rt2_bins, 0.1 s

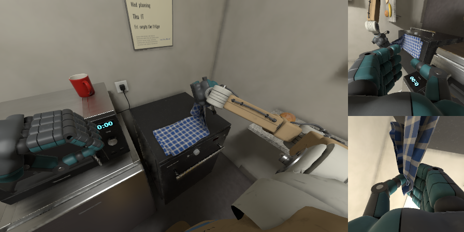R 563 -524 276, 82 -46 -35, 36 88 -30, 0, tips 0 -13 181, 43 7 184, 14 7 184, -14 7 184, -43 7 184. L 391 48 340, 8 -85 -52, -10 51 -86, 26, tips 0 27 180, 43 -24 183, 14 -24 183, -14 -24 183, -43 -24 183. Head -31 39. Camera 94 -47 604, 66 -40 -63, -52 -85 0

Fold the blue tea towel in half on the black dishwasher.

0 128 139 122 123 133 137 255 128 128 128 128 128 128 128 128 128 128 128 128 128 128 128 128 128 128 128 128 128 212 128 128 128 128 128 128 128 128 128 128 128 128 128 128 128 128 128
